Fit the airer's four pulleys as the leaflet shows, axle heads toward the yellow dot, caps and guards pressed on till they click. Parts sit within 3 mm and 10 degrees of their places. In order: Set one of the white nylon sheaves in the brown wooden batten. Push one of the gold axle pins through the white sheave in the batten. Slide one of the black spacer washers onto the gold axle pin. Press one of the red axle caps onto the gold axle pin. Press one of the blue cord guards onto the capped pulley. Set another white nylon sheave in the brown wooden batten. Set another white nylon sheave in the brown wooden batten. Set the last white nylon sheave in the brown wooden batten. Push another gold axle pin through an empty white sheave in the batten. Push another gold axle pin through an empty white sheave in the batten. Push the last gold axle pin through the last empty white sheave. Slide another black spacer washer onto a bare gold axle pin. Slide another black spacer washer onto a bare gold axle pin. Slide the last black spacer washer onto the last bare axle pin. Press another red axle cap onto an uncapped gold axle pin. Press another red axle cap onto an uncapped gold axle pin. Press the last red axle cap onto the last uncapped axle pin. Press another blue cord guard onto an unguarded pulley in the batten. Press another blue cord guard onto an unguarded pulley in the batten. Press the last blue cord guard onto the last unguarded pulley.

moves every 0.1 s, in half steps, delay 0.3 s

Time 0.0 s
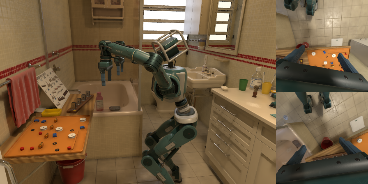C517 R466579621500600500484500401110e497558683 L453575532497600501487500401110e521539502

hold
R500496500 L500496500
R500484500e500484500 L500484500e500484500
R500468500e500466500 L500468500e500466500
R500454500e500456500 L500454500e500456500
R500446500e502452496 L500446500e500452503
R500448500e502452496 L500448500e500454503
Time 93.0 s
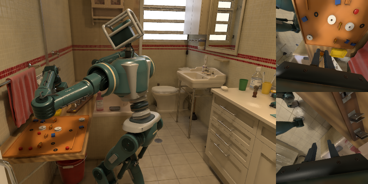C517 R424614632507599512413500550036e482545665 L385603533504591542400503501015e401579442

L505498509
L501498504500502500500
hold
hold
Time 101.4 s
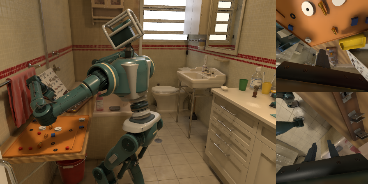C517 R424614632507599512413500550036e482545665 L373614540536580548419501559000e395594455

hold
L500502500500502500500 B500500501
B499502508
L500500500500500500500 B498504520
B496507535
B495509549
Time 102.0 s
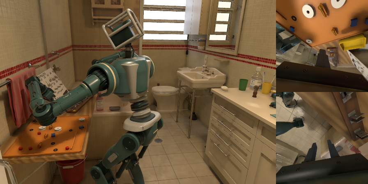C517 R424614632507599512413500550036e482545665 L373614540537580548420501559000e395593455

B494511559
B493513567
B492514572
B492514574
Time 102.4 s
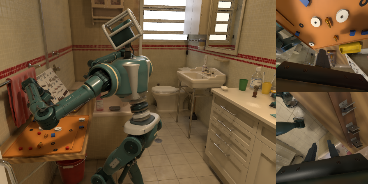C517 R416614622506599513409500541036e471545660 L373614525532580551414501552000e403593443

B492514573
B492513567
B493511560
B495509550
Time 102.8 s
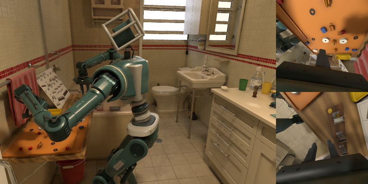C517 R400614597503599514402500521036e446545646 L379614494520580556405501532000e425593420

B496507537
B498505523
hold
hold
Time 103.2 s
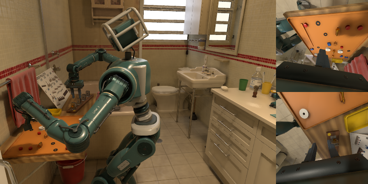C517 R392614574501599514400500503036e427545630 L389614468510580559401501515000e448593404

hold
hold
hold
hold
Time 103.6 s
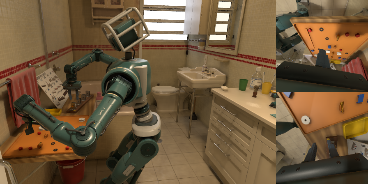C517 R390614568500599514400500499036e424545626 L392614463507580560401501511000e454593401

R500500497
R502502485494502500500
R502504466489502499500
R502510436479504500500
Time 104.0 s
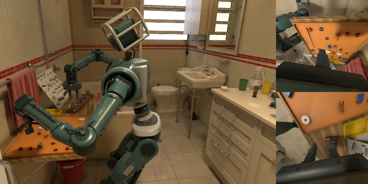C517 R390614569500599514400500499036e424545626 L392614463508580560401501511000e454593401

R503516411472508501500
R508518398466510501500
R513516394466508501500
R512518390464508502500e480526475
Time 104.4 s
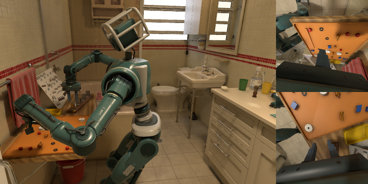C517 R391616559500600503400500502036e422547624 L392614463508580560401501511000e454593401

R509518390463510504500e479528468
R507518389463510504500e479534468
R510518386463508504500e478538461
R510518389464508505500
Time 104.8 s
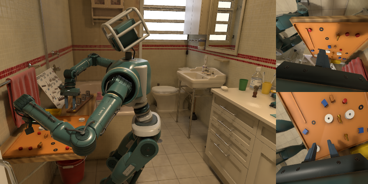C517 R393620536498598478400500508036e417552619 L392614463508580560401501511000e454593401

R510518389464510505500
R509522390463510507500
R509524390463508507500
R509524390463508507500
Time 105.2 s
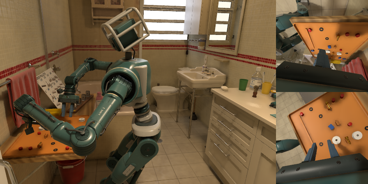C517 R395624512494589454401500515036e413560610 L392614463508580560401501511000e454593401

R509520393464510508500
R509518393467510508500
R507520397470508508500e513586437
R499532415478506506500e517572441
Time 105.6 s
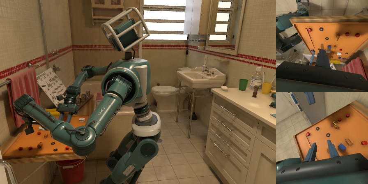C517 R397629489487573433402501521036e410573600 L392614463508580560401501511000e454593401

R494542436487504504500e518558449
R489540458494502503500e513538461
R490532474e509522474
R495518488e504508486
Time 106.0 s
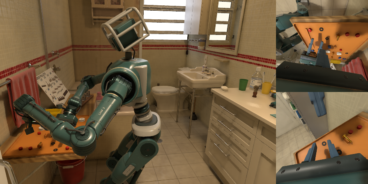C517 R398635469480559422403502526036e412589586 L392614463508580560401501511000e454593401

hold
hold
R499500501
hold
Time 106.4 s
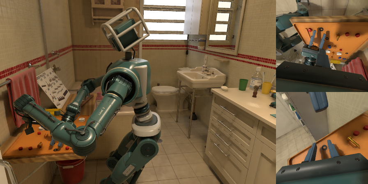C517 R397640464480558421403501526036e414595580 L392614463508580560401501511000e454593401

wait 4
R497508497499500501500
R493516495
R495520497
R497520500
R500514500
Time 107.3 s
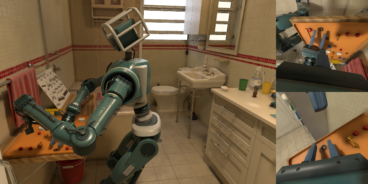C517 R396641464479557421403501526036e414595580 L392614463508580560401501511000e454593401

hold
hold
hold
R500502500
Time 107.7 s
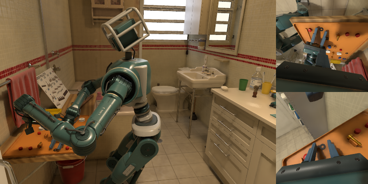C517 R396645464479557421403501526036e415597579 L392614463508580560401501511000e454593401

R499506499500500500481
hold
hold
hold
hold
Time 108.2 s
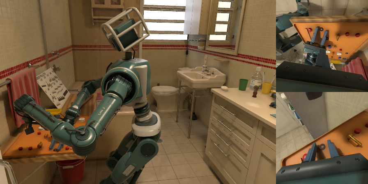C517 R395645463479557420403501526032e415597579 L392614463508580560401501511000e454593401

hold
R499502501501502499497
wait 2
R498486504501500501500
R500468508
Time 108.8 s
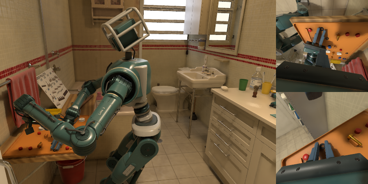C517 R395645463479557421404501526019e415597579 L392614463508580560401501511000e454593401

R503450527503506500500e489476529
R509446549506512497500
R503460557510522496500
R497480556515530492500
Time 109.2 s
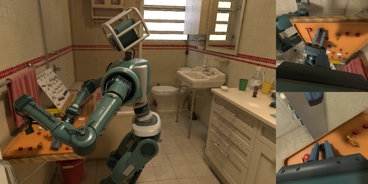C517 R395642464479557421404501527019e414596580 L392614463508580560401501511000e454593401

R493492555516534491500
R491496553516534491500
R493496552516536491500e497492505
R494494551515536489500
